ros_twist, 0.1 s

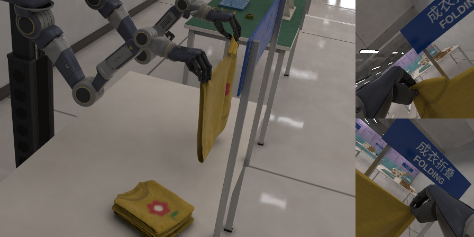R 698 -136 405, 62 1 -78, 78 1 62, 0, tips 15 45 122, 21 55 126, 4 53 125, -13 49 121, -28 51 109. L 691 186 441, 62 0 -79, -79 -1 -62, 0, tips 12 -44 122, 18 -57 126, 3 -52 124, -12 -47 122, -27 -49 109. Base. Camera 1102 -1484 1051, -29 82 -50, 91 39 11

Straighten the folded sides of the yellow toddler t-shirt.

right_twist: {linear: {x: 0.008, y: 0.010, z: 0.074}, angular: {x: 0.00, y: -0.12, z: 0.00}}
right_gripper: {position: 0.000}
right_thumb: {thumb_x: 0.000, thumb_y: 0.000, thumb_z: 0.000}
right_index: {index_x: 0.000, index_y: 0.000, index_z: 0.000}
right_middle: {middle_x: 0.000, middle_y: 0.000, middle_z: 0.000}
right_ring: {ring_x: 0.000, ring_y: 0.000, ring_z: 0.000}
right_little: {little_x: 0.000, little_y: 0.000, little_z: 0.000}
left_twist: {linear: {x: 0.012, y: -0.001, z: 0.072}, angular: {x: -0.03, y: -0.11, z: 0.00}}
left_gripper: {position: 0.000}
left_thumb: {thumb_x: 0.000, thumb_y: 0.000, thumb_z: 0.000}
left_index: {index_x: 0.000, index_y: 0.000, index_z: 0.000}
left_middle: {middle_x: 0.000, middle_y: 0.000, middle_z: 0.000}
left_ring: {ring_x: 0.000, ring_y: 0.000, ring_z: 0.000}
left_little: {little_x: 0.000, little_y: 0.000, little_z: 0.000}
cmd_vel: {linear: {x: 0.000, y: 0.000}, angular: {z: 0.00}}
